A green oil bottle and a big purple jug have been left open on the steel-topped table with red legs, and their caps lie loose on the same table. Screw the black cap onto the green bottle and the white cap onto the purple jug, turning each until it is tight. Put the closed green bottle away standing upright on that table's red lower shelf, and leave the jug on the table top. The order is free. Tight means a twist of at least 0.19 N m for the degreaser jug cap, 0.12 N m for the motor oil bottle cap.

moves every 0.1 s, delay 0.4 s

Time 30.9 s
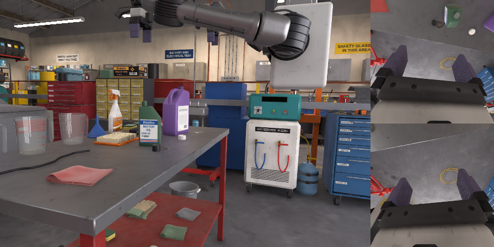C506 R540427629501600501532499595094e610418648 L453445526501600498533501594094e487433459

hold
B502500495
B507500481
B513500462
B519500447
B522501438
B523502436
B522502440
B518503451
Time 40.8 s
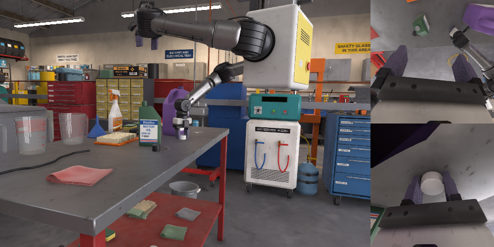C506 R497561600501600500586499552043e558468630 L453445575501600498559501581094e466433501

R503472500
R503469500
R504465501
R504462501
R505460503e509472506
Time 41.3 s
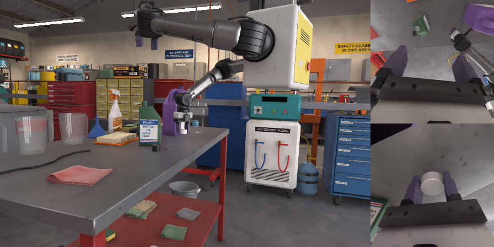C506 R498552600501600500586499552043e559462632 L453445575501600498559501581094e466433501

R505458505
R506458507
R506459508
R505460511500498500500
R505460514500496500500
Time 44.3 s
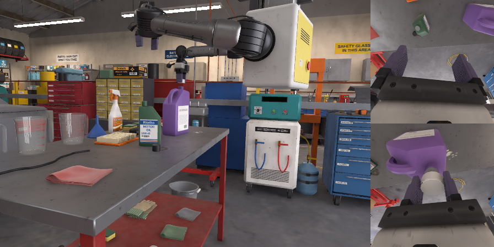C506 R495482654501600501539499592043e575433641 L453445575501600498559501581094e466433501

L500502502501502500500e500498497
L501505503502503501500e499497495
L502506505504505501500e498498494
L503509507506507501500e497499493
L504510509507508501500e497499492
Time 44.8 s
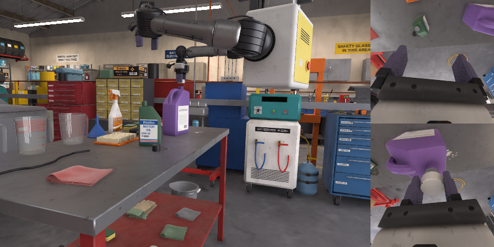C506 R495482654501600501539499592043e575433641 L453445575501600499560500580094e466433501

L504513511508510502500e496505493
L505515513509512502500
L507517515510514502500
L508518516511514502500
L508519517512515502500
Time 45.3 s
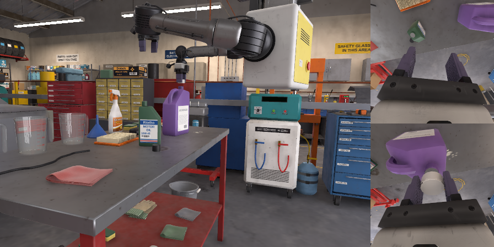C506 R495482654501600501539499592043e575433641 L454449579499600508568495573060e465432498

L508519517512515502500
L507519517512515502500
L507519517511514502500
L507519517511514503500
L508519517512515503500
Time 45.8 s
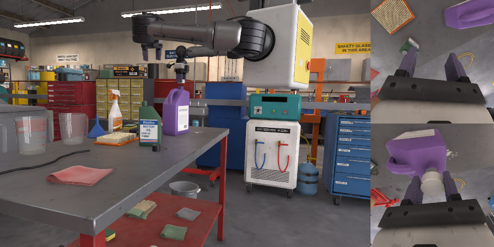C506 R494482654501600501539499592043e575433641 L458459587499596527585486551060e462440496

L508520517512515502500
L508520517511515502500
L509518518511515502500
L510518518512514502500
L509517518512514502500
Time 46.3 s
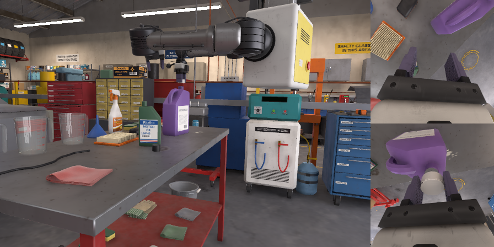C506 R495482654501600501539499592043e575433641 L462469596505589546596483522060e461451495

L509517517512514503500
L510516518511515503500
L512516519511515502500
L511516519511514502500
L510517517511513502500
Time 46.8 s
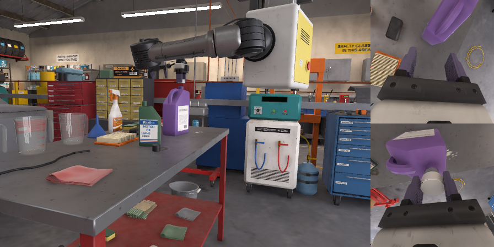C506 R495482654501600501539499592043e575433641 L467478605516578561599486492060e462464497

L509516517510512502500
L510516517508510501500
L510514516506508501500
L510513514505506501500
L508510512504505501500
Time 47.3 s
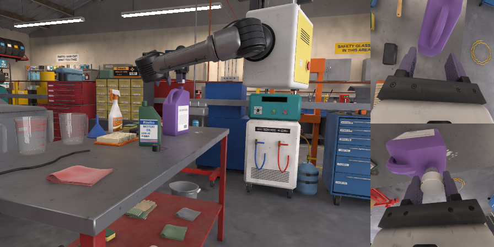C506 R495482654501600501539499592043e575433641 L472487615530566569594494465060e467475502

L506509510502503501500
L505506509
L503505507501500500500
L503503504
L502502502500500500500
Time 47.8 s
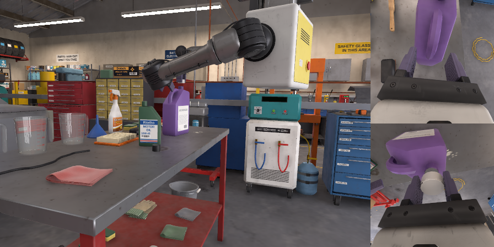C506 R495482654501600501539499592043e575433641 L477494622538559571588500453060e472481510

hold
hold
L499500500
hold
L500500501
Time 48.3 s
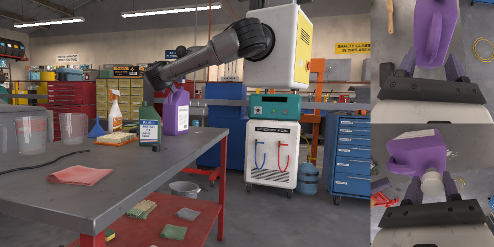C506 R495482654501600501539499592043e575433641 L479496625538559571588501452060e474482512

L502502503
L503505506
L506508508
L508509511
L508510512
L507509512
L505508510
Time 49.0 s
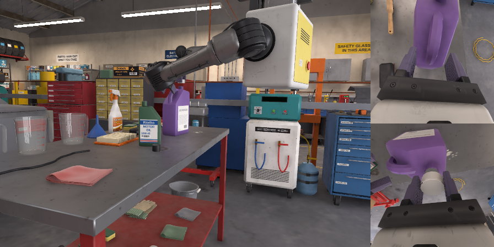C506 R494482654501600501539499592043e575433641 L479497626538559571588501453060e475483514

L504506507
hold
L500501501
L499500500500500500494
hold
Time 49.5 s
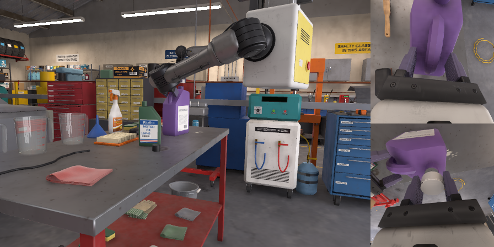C506 R495482654501600501539499592043e575433641 L483501632538559571588501452060e480484519

hold
L500500500500500500494
hold
L500500500500500500494
hold
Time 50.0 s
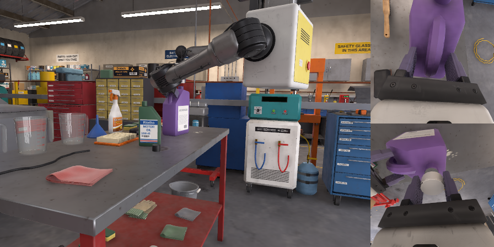C506 R494482654501600501539499592043e575433641 L483502633538559571588501452056e480484520

L500500500500500500494
hold
L500500500500500500494
hold
L500500500500500500494
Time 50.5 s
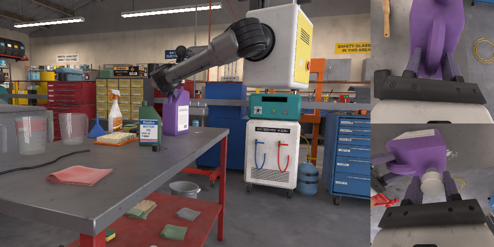C506 R495482654501600501539499592043e575433641 L483502633538559571588501452044e480484520

hold
L500500500500500500494
hold
hold
hold
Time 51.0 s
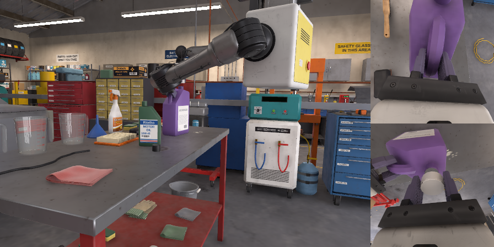C506 R495482654501600501539499592043e575433641 L483502633538559571588501452026e480484520

hold
R500501500
R500503500
R499505500
R499506500
R499508500
R500509500
R500509500
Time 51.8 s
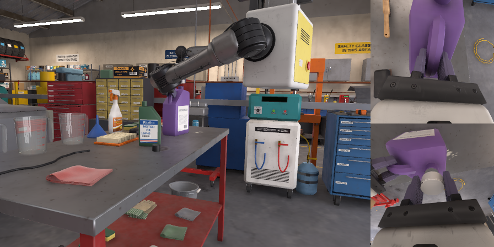C506 R494483654501600501539499592043e575433641 L483502633538559571588501452026e480484520

R500509500
R500509500
R500508499
R500506499
hold
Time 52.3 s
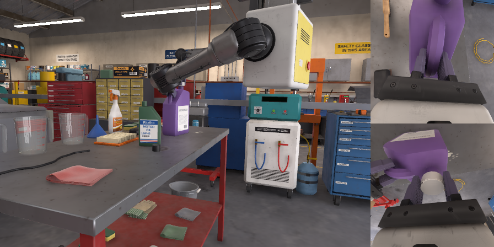C506 R494487654501600501539499592043e574435641 L483502633538559571588501452026e480484520

R500502500
R500501500
hold
hold
R500501500500503500506
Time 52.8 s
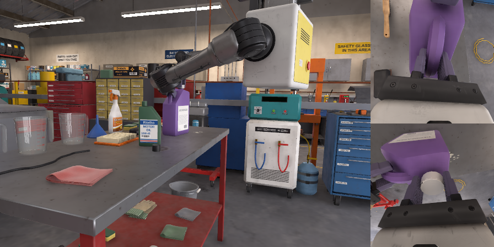C506 R494490654501600501539499592043e574437641 L483502633538559571588501452026e480484520

R500502500500507500500
R500502500500512500500
R500502500500518500500
R500503500500527500500
R500503500500536500500e498495498
R500502500500540500500
R500502499500541500500
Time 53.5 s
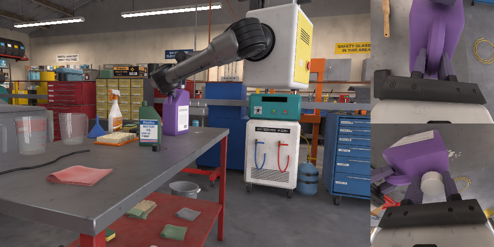C506 R494490654501600501550499586043e574437641 L483502633538559571588501452026e480484520

R499502499500541500500
R499502499500541500500
R499502499500541500500
R499502499500541500500
R498502499500541500500e497495497
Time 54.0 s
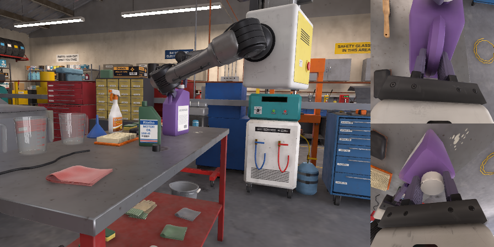C506 R494490654501600500593499537043e574435641 L483502633538559571588501452026e480484520

R498502499500541500500
R498502499500541500500
R498502499500541500500
R498502499500540500500
R498502499500541500500
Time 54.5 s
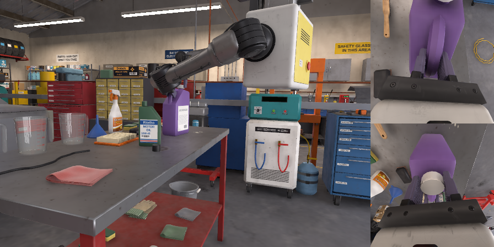C506 R493490655501600499593499464043e574433640 L483502633538559571588501452026e480484520

R498502500500541500500e497494496
R497502500500541501500
R497502500500541501500
R497502500500541500500
R497502500500541500500
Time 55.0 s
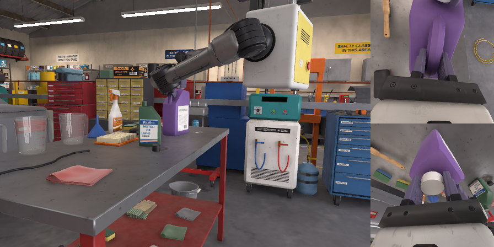C506 R494490655500600499545499411043e573431639 L483502633538559571588501452026e480484520

R497502500500541500500e499503500
R498502501500541501500
R498502501501541501500
R498502501501541500500
R498502501500541500500e499504500
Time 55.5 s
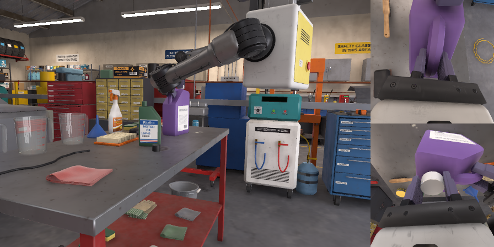C506 R494491655499600499473499404043e572428638 L483502633538559571588500452026e480484520

R498501501500541500500
R498501501500540500500
R498501502501533500500
R499501502501523500500
R499501502500512500500
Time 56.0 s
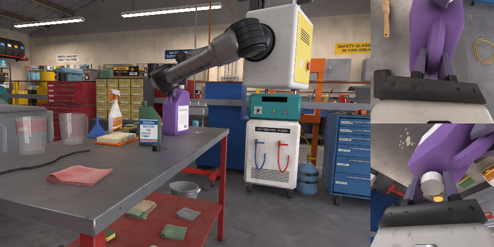C506 R495491655499600500415499447043e573428638 L483502633538559571588501452026e480484520

R499501502500505500500
hold
hold
R499501502501506500500e500505502
R499501502501513500500
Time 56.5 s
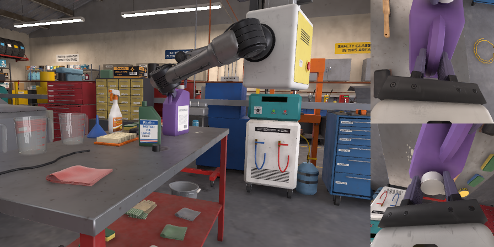C506 R495491655499600500401499487043e572428638 L483502633538559571588501452026e480484520

R499501502500520500500
R499501502500526500500
R499501502500529500500
R499501502501529500500
R499501501501530500500e500503501
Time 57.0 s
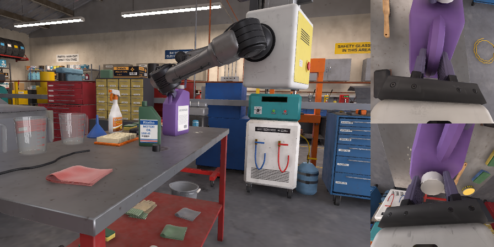C506 R495491655499600501400499500043e572429638 L483502633538559571588501452026e480484520

R499501501500530500500
R499501501500530501506e501504502
R499501501500531500500
R499501501500531500500
R499500500500531500506
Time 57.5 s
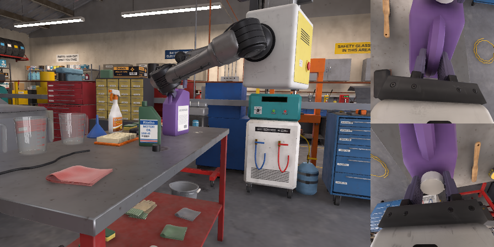C506 R495491655500600501412499548044e572428638 L483502633538559571588501452026e480484520

R499500501500530500500
R499500500500529500500
R498500500500525500500
R498500500500521500500
R499500500500515500500
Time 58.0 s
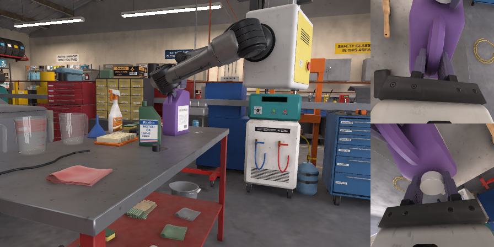C506 R495491654500600501448499586042e572428638 L483502633538559571588501452026e480484520

R500500500500510500500
R500500500500506500500
hold
R500500500500502500500
hold
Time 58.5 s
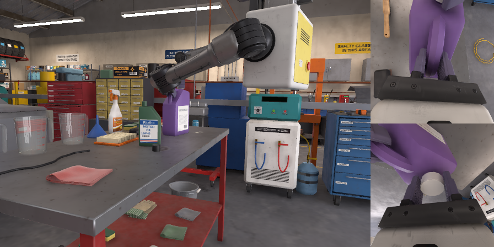C506 R494491654501600501480499598044e571427637 L483502633538559571588501452026e480484520

hold
R500500500500501500504
hold
R500500500500502500500
R500500500500503500500
R500500500500506500500
R500500500500509500500
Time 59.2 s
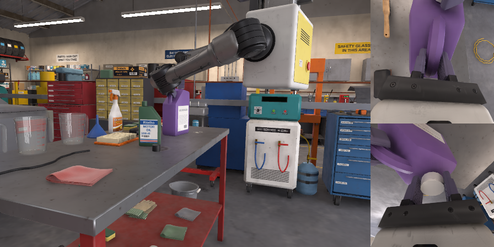C506 R494491654501600501484499599043e571427637 L483502633538559571588501452026e480484520

R500500500500510500500
R500500501500510500500
hold
hold
R500500500500501500504
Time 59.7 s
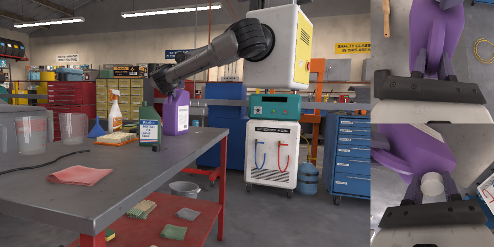C506 R494491654501600501490499600043e571427637 L483502633538559571588501452026e480484520

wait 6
R500499500500501500508
hold
R500498500
R501497500
R500496500
hold
hold
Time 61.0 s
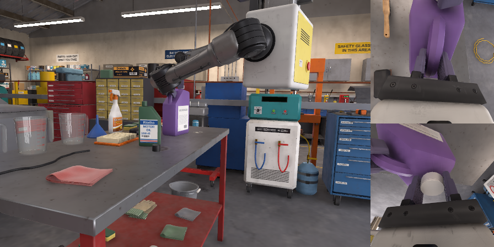C506 R494491654501600501498499600042e571426637 L483502633538559571588501452026e480484520

R500496500500499500516 L500500500500500500534
hold
hold
hold
hold
R500500500
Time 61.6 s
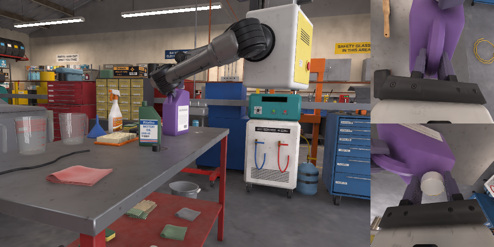C506 R494490654501600501498499600051e571426636 L483502633538559571588501452026e480484520

hold
hold
hold
hold
R500498500 L500499499
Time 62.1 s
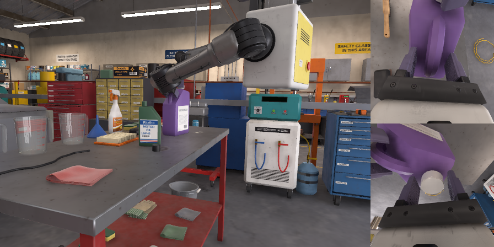C506 R494490654501600501498499600058e571426637 L483502633538559571588501452060e480484520

R500494500 L499498499
R500488500 L498497497
R501483500500498501532 L497496495e494496494
R504477498499495502500 L496494492
R507473497499493503500 L495493490
R511472495498491504500 L495492488499499500500
R515473492498489505500 L495491486499498499500
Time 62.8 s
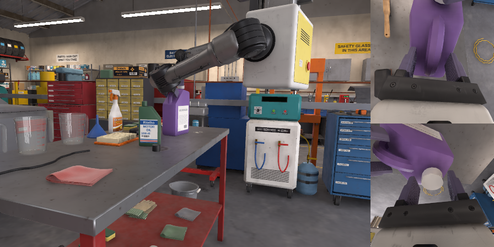C506 R494487654501600501498499600058e572425636 L483501632538559571588501452060e480484520

R520477488498487506500 L495490484498496499500
R523481485497487506500 L494490481497494498500
R525487482497487506500 L493490478496493498500
R524493479497486506500 L493490475495492498500
R524498477497486506500e534498508 L494489472494490497500
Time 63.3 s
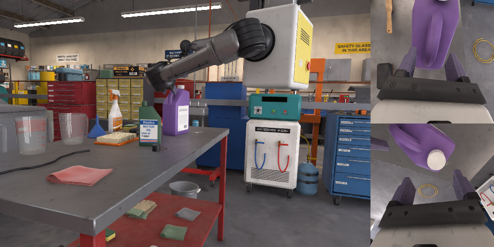C506 R500473651493600498482501598083e581418639 L480497626537560571589500455060e475483514

R525501477497487506500 L494488469494489496500
R525505477497487506500 L495489467493487496500
R524508476497487506500 L495490465492486496500
R521508476498487505500 L495491465491485495500e487486471
R518508478498487505500 L495493466491484495500
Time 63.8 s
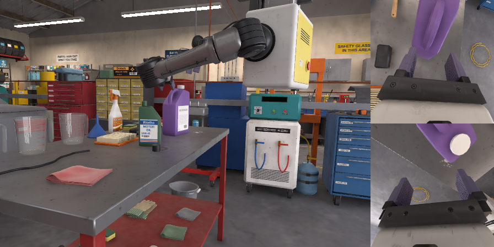C506 R513468641483598490458502591090e600415644 L477491613528564571595492470060e468480501

R514508481498489505500 L496495466491484495500
R512508486498491504500 L496495464491484495500
R508506490498494502500 L496497463491484495500
R504504494499496501500 L496498463491484495500
R502502497 L497499463490484495500
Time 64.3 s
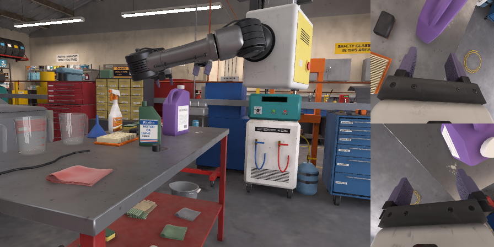C506 R525472629476595482437499578090e615419648 L474486595514573567598482499060e461474485

L498501463490484495500
L497503463491484495500
L497504463491484495500
L497505464490484495500
L498507464490484495500e500493478
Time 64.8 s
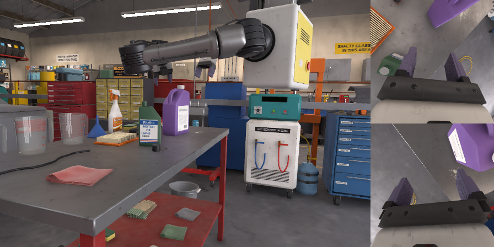C506 R528474625475594478431498573090e619422649 L473485575503582557592476531060e458470471

L499509464491484495500e501494477
L499511464491484496500e502497478
L498515466491484495500e503500480
L498518468491484495500e503501480
L498520469491484495500
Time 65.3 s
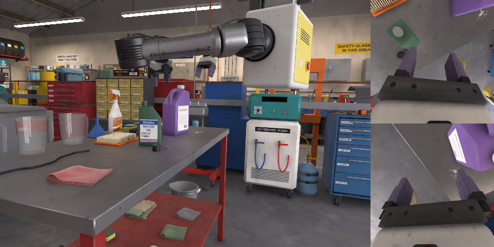C506 R528474626475594478431498573090e619422649 L471488556495591542576476561060e458467458

L498521470491484495500
L498524472490484495500
L499528476490484495500
L499531479491485496500
L498533482492486496500
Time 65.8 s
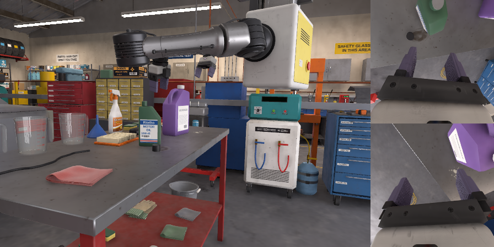C506 R528474626475594478431499573090e619422649 L470497539494596525552481583060e459467447

L498533486493487497500
L498534489494489497500
L499534492495491497500
L499533495495492497500
L499531498496493498500
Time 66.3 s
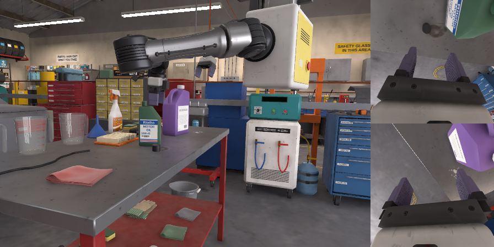C506 R528474626475594478431499573090e619422649 L469513527497600508525493596060e462472441

L500529501497495499500e501509505
L501526502498497500500
L500523502499498500500
L500521502
L500519503
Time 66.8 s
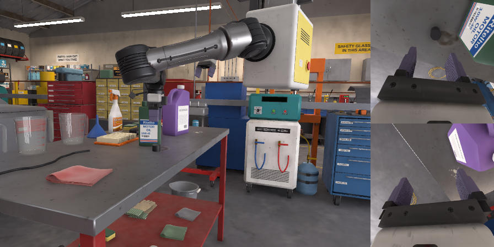C506 R528474626475594478431498573090e619422649 L469530524502600499510500600060e463479441

L500516503
L500514502
L501511501
L500508501
L500505501
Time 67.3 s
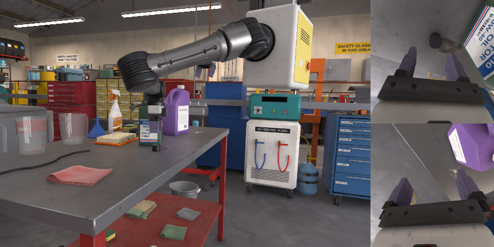C506 R528474626475594478431498573090e619422649 L469542525502600498507502600060e464484444

L500503501
hold
hold
hold
L500503501
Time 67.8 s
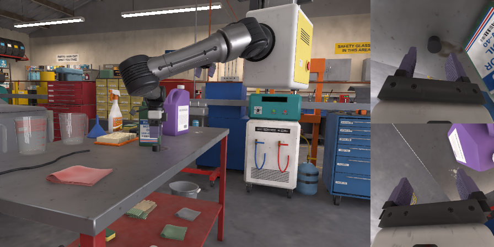C506 R528474626475594478431498573090e619422649 L469547526502600498507502600060e465487445

L500506501
L501511502
L501515502
L501517502
L501517501501500500500
L500518501
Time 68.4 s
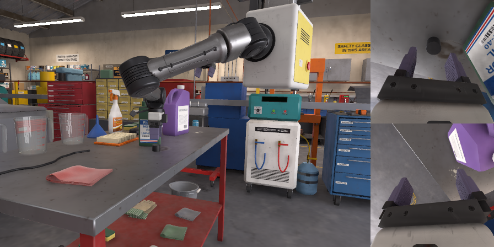C506 R528474626475594478431498573090e619422649 L469549526502600498507502600060e465488445

L500517500
L500513501
L500509500
hold
hold
